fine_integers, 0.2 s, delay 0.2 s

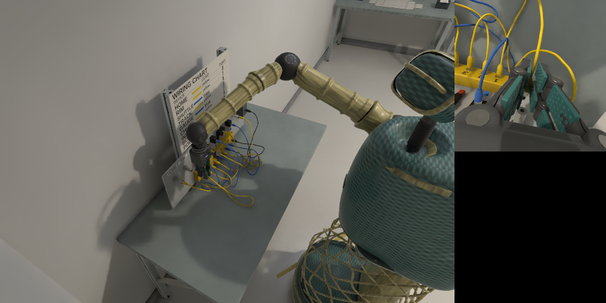R 765 164 189, -2 1 -100, 6 100 1, 10. Base. Camera 276 824 1109, 35 -63 -70, -89 -44 -5
76489,16445,18854,-997,-31225,-132,1013,0,0,0

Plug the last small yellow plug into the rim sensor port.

77633,16238,18698,-1009,-31362,-69,17,0,0,-1
